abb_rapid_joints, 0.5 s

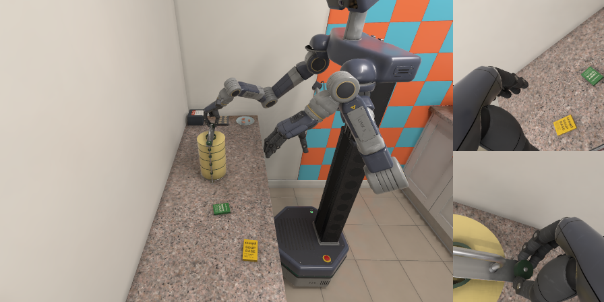R joints 6 51 -45 78 3 -95 56, 602 -83 257, 0 0 -100, 93 -38 0, 18, tips 16 29 124, 24 63 125, 6 62 125, -10 40 59, -21 40 53. L joints -85 -66 142 120 83 -109 9, 321 400 435, 0 0 -100, -100 0 0, 96, tips 15 12 123, 21 -106 124, 4 -106 125, -13 -107 122, -28 -104 102. Torso joints 710. Base. Camera 474 1012 872, 4 -81 -58, -100 -3 -3
T_ROB_R: MoveAbsJ [5.7,50.8,-44.8,77.6,3.3,-95.2,56.4], vmax, fine, tool0;
T_ROB_R: g_MoveTo 18.1;
T_ROB_R: Set_thumb [16.2,29.2,124.3];
T_ROB_R: Set_index [23.9,62.5,125.4];
T_ROB_R: Set_middle [5.7,62.1,125.3];
T_ROB_R: Set_ring [-9.7,40.4,58.6];
T_ROB_R: Set_little [-21.1,39.6,53.1];
T_ROB_L: MoveAbsJ [-84.9,-66.4,141.7,120.2,82.6,-109.0,8.8], vmax, fine, tool0;
T_ROB_L: g_MoveTo 96.0;
T_ROB_L: Set_thumb [15.0,12.0,123.1];
T_ROB_L: Set_index [21.1,-105.7,124.2];
T_ROB_L: Set_middle [4.0,-106.2,125.3];
T_ROB_L: Set_ring [-12.5,-106.9,121.5];
T_ROB_L: Set_little [-28.1,-104.4,102.2];
Set_torso [710.3];
Set_base [0.0,0.0,0.0];

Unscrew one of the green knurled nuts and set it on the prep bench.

T_ROB_R: MoveAbsJ [13.7,49.0,-46.7,82.2,14.6,-85.0,35.3], vmax, fine, tool0;
T_ROB_R: g_MoveTo 3.2;
T_ROB_R: Set_thumb [13.9,40.2,121.3];
T_ROB_R: Set_index [23.1,57.4,123.4];
T_ROB_R: Set_middle [5.7,56.0,123.1];
T_ROB_R: Set_ring [-10.6,42.2,56.0];
T_ROB_R: Set_little [-21.3,41.2,51.5];
Set_base [0.1,0.1,0.0];
